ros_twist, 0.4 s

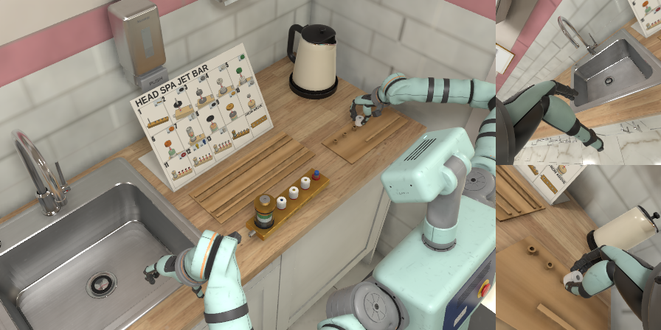R 536 -369 67, 0 0 -100, 100 -6 0, 18, tips 13 24 104, 20 53 106, 5 56 105. L 356 477 273, 0 1 -100, -91 -42 -1, 81, tips 13 10 103, 18 -89 104, 3 -90 105. Base. Camera -88 690 1118, 50 -46 -73, -68 -73 -1

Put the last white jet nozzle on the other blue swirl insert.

right_twist: {linear: {x: -0.041, y: 0.229, z: 0.030}, angular: {x: 0.01, y: -0.01, z: 0.63}}
right_gripper: {position: 0.004}
right_thumb: {thumb_x: 0.000, thumb_y: -0.009, thumb_z: 0.004}
right_index: {index_x: 0.001, index_y: 0.003, index_z: 0.001}
right_middle: {middle_x: 0.000, middle_y: 0.003, middle_z: 0.002}
left_twist: {linear: {x: 0.000, y: 0.001, z: 0.000}, angular: {x: 0.00, y: 0.00, z: 0.00}}
left_gripper: {position: 0.081}
left_thumb: {thumb_x: 0.000, thumb_y: 0.000, thumb_z: 0.000}
left_index: {index_x: 0.000, index_y: 0.000, index_z: 0.000}
left_middle: {middle_x: 0.000, middle_y: 0.000, middle_z: 0.000}
cmd_vel: {linear: {x: 0.000, y: 0.000}, angular: {z: 0.000}}
